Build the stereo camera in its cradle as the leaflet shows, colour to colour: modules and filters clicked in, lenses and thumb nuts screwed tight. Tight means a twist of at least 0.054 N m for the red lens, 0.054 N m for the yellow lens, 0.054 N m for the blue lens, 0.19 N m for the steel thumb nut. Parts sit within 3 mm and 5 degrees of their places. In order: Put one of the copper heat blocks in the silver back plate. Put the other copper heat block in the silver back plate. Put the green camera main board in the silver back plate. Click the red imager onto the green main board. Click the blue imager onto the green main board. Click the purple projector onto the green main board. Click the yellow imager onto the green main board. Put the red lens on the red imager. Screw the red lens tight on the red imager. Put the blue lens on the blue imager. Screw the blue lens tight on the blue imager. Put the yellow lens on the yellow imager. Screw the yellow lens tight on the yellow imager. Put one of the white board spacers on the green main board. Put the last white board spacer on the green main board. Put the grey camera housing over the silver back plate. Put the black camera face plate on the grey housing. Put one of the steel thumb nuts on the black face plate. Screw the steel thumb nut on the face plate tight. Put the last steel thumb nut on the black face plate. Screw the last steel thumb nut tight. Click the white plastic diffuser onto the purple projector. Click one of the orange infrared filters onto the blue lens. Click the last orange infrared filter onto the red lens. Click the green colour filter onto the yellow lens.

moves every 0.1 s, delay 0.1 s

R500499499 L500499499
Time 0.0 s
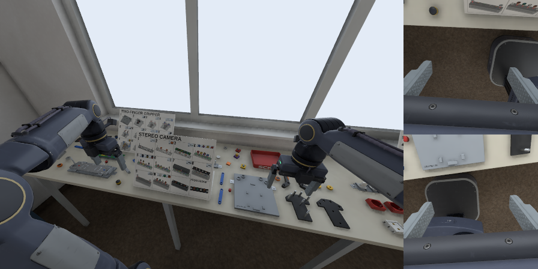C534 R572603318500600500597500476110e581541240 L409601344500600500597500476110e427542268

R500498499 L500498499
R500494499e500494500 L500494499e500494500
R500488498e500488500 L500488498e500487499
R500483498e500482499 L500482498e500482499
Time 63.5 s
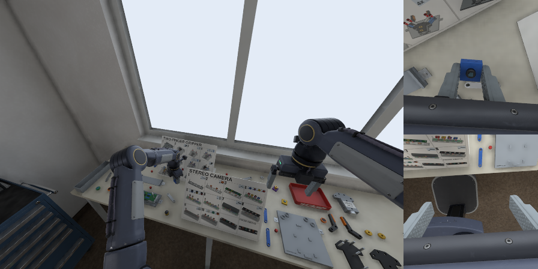C534 R572603317500600500597500476110e581541239 L458689392500600500566500425029e437584333

L490496495500498500500
L480492490500496500500
L467490486500493499500e478489487
L457489483500489500500e474487483
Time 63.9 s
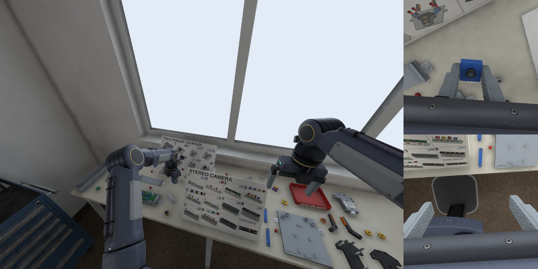C534 R572603317500600500597500476110e581541239 L452687390500600500569500428029e431580329

L451488482500486500500
L451487482500484500500
L452487481500481500500
L456489480500479500500
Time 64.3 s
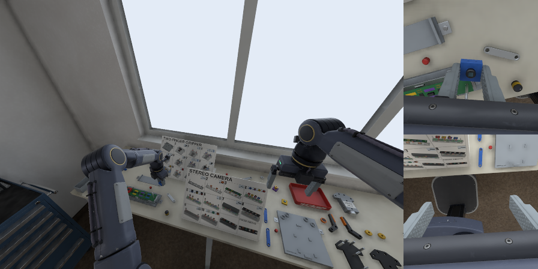C534 R572603317500600500597500476110e581541239 L431682383500600500584500445029e421574321

L464494479500481500500
L474501479500484500500
L483506483500489501500
L492508490500495501500
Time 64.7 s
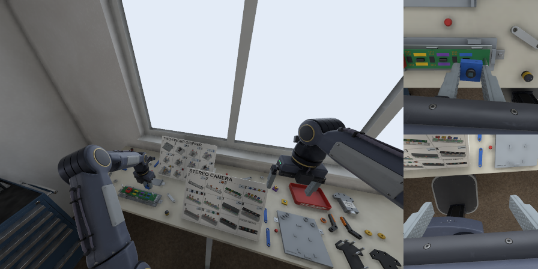C534 R572603318500600500597500476110e581541240 L417681374500600500595500470029e417570315

L497505495500498500500
hold
L500499499500500500500
hold
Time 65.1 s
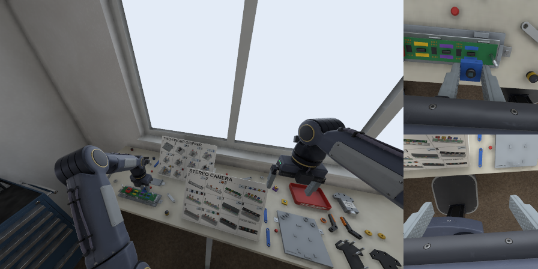C534 R572603318500600500597500476110e581541240 L415683373500600500596500473029e417571315

L501500499
L501510499
L501520499
L501527500
L501528500
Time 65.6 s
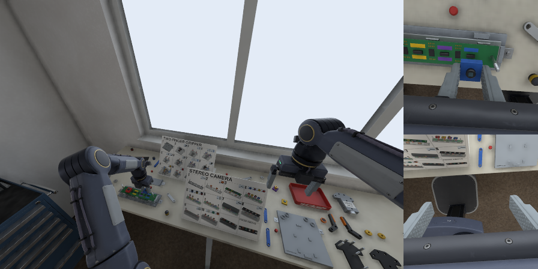C534 R572603318500600500597500476110e581541240 L415689373500600500596500473029e416575319

L500520500
L500512499
L500508498
L500507499
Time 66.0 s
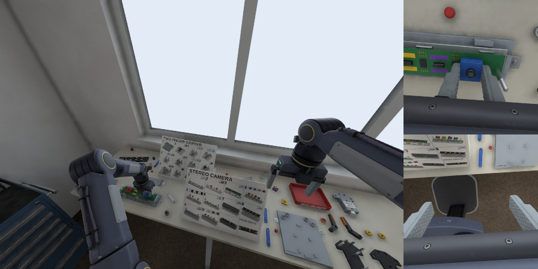C534 R572603318500600500597500476110e581541239 L415698373500600500596500473029e416580322

L500504499
hold
hold
L501501499
L501499499
